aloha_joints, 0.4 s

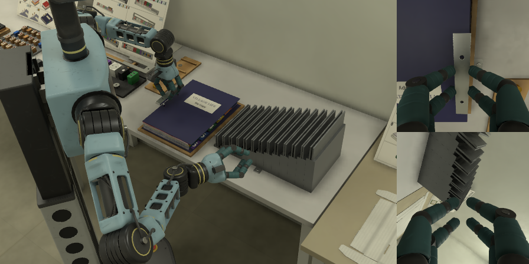R joints -9 64 -44 133 -60 -45 62, 442 -181 170, 96 23 -14, -5 65 76, 9, tips 19 -13 131, 19 13 131, -19 13 131, -19 -13 131. L joints -11 71 -12 129 61 -85 -14, 328 316 79, 1 0 -100, -59 81 0, 15, tips 19 14 130, 19 -17 131, -19 -17 130, -19 14 130. Torso joints 750. Base. Camera 105 -1153 1211, 16 72 -67, 96 -27 -7
[-0.184, 1.233, -0.206, 2.252, 1.057, -1.485, -0.236, 0.13, 0.019, 0.014, 0.130, 0.019, -0.017, 0.131, -0.019, -0.017, 0.130, -0.019, 0.014, 0.130, -0.165, 1.109, -0.766, 2.314, -1.049, -0.786, 1.084, 0.08, 0.019, -0.013, 0.131, 0.019, 0.013, 0.131, -0.019, 0.013, 0.131, -0.019, -0.013, 0.131, 0.750, 0.000, 0.000, 0.000]

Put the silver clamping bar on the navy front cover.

[-0.181, 1.214, -0.231, 2.237, 1.031, -1.473, -0.242, 0.00, 0.019, -0.009, 0.117, 0.019, 0.022, 0.105, -0.019, 0.021, 0.105, -0.019, -0.022, 0.106, -0.165, 1.109, -0.766, 2.313, -1.051, -0.786, 1.085, 0.08, 0.019, -0.012, 0.131, 0.019, 0.012, 0.131, -0.019, 0.013, 0.131, -0.019, -0.012, 0.131, 0.750, 0.000, 0.000, 0.000]
